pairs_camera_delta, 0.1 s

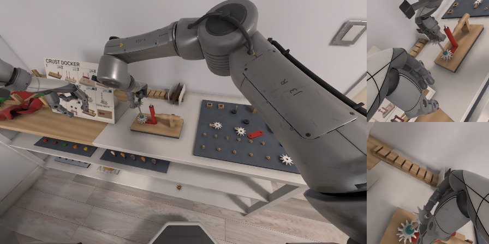R -213 -94 624, -8 66 75, 31 -70 64, 18, tips 15 21 123, 19 62 125, 7 48 67, -11 47 60. L -403 -44 495, 0 70 72, -63 56 -54, 30, tips 15 -28 135, 26 -74 136, 7 -74 135, -11 -44 71. Base. Head 0 46. Camera 530, 0 -70 -72

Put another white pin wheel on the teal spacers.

R: position x=+0 y=+4 z=+5 grip=-15 thumb thumb_x=+1 thumb_y=+11 thumb_z=-2 index index_x=+2 index_y=-10 index_z=-5 middle middle_x=+0 middle_y=+0 middle_z=+0 ring ring_x=+0 ring_y=+0 ring_z=+0 | L: position x=+0 y=+0 z=+0 grip=-1 thumb thumb_x=+0 thumb_y=+0 thumb_z=+0 ring ring_x=+0 ring_y=+0 ring_z=+0 | base forward=+0 left=+0 turn_left=+0.0 | head pan=+0.1 tilt=+0.0
